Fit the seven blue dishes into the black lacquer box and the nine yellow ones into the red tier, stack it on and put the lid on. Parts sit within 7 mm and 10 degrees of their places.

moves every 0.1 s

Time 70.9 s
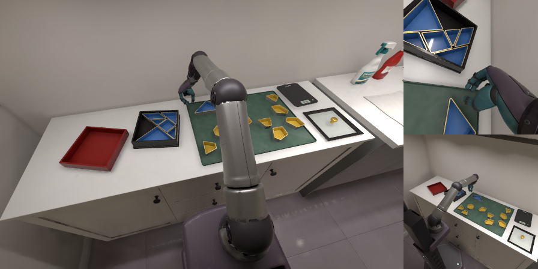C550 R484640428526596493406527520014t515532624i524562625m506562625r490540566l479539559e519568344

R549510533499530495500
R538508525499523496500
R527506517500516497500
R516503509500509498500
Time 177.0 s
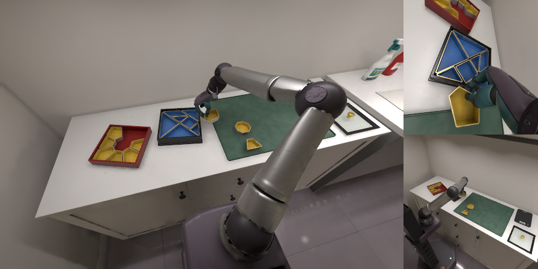C550 R499636397519598495405519523000t515540624i523552626m507553625r490543556l478541551e567558327

R414498483501507501500
R414499484501506500500e449492516
R415501484501506500500
R415501484500506500500
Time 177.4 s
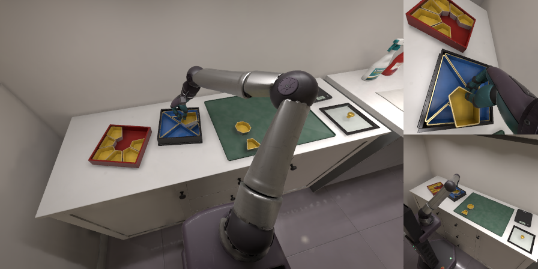C550 R472636392518598494406519530000t515540624i523552626m507553625r490543556l478541551e551554331

R415501484500506500500
R415500483501506501500
R416501484501506501500
R417501484501506500500e437510508
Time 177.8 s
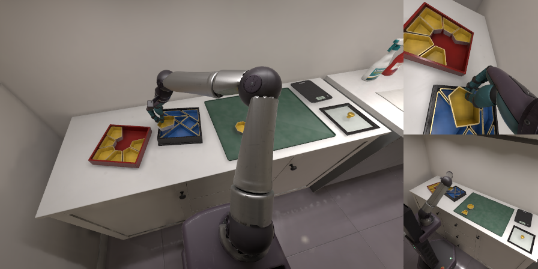C550 R445637387518598493409519536000t515540624i523552626m507553625r490543556l478541551e532554335

R422500485500506500500
R430499486500506500500
R442499488501505500500
R454499490501504501500
